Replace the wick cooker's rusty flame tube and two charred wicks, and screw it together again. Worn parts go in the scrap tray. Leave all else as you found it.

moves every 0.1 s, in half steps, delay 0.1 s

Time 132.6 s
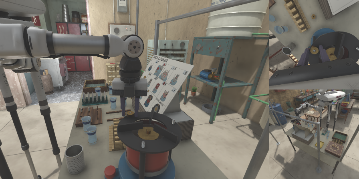C520 R498562356500600500596500473034e411500332

R500500500500572500500
R500500500500528500500
hold
hold
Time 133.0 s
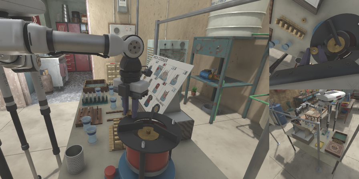C520 R498562356500600500582500443025e411498333

hold
R498500501
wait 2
R498500501500450500500
R498500501500400500500
R498500501501378502500
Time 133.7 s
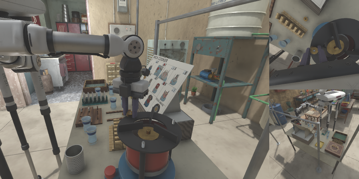C520 R498562355500600500593500464025e411499332

R498500501501376502500
R498500501500376500500
R498500501500376500500
R498500501501376502500
